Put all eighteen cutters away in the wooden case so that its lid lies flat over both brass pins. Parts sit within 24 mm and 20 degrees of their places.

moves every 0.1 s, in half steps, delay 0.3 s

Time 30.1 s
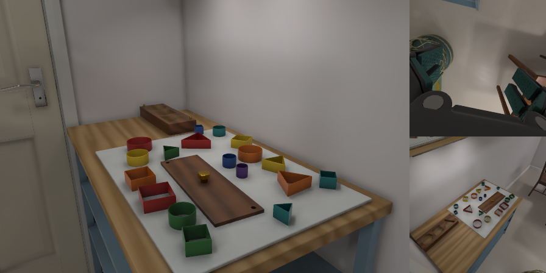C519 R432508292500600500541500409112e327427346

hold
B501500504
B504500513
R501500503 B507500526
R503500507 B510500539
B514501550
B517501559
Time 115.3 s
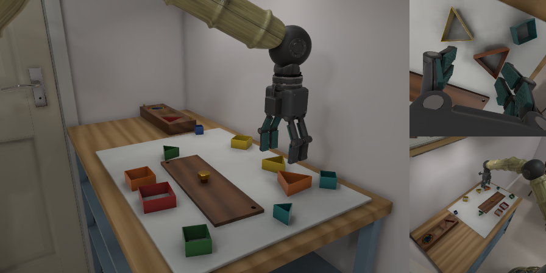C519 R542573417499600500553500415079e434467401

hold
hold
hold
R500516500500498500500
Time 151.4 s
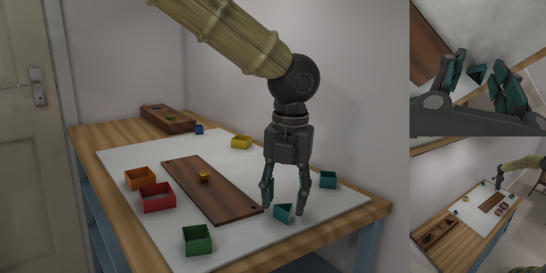C519 R535584383500600500591500459050e432461370

R500500500500500500478
R501502498
hold
hold
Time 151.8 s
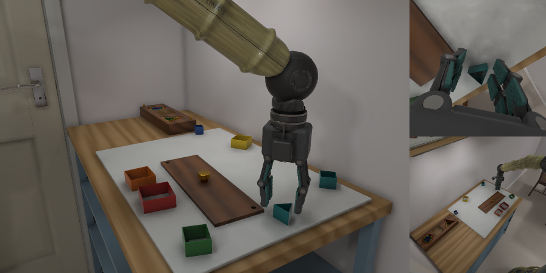C519 R534583383500600500591500459050e432461370

hold
R497500501498500499495
R499486502
R499460502
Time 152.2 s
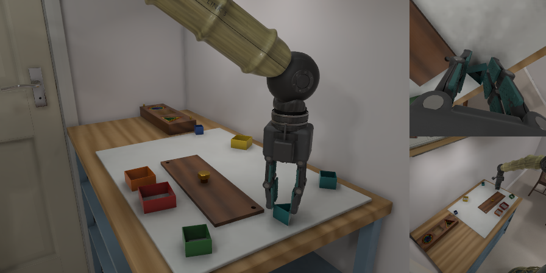C519 R535583383500600500591500459032e433462370

R493432512
R481418531
R470428559500502500500
R459456585
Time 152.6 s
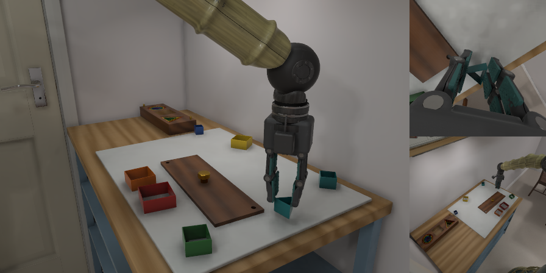C519 R535578383500600500591500459032e431460370

R453480598
R453494601500502500500
R457500598e481492557
R459504595502502501500e480494558
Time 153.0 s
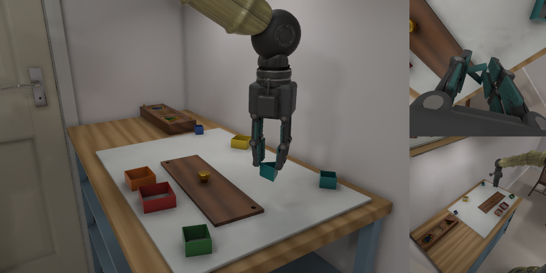C519 R528566397500600500591500458032e422452377

R462506594
R456500597502502501500
R453496598
R454496599500502500500
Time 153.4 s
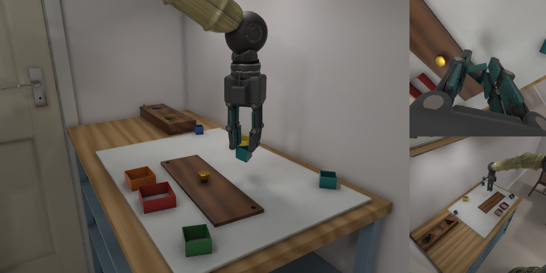C519 R519566419500600499590499456032e417450390

R457500598
R457500598502502501500
R456498597
R456498597502502501500
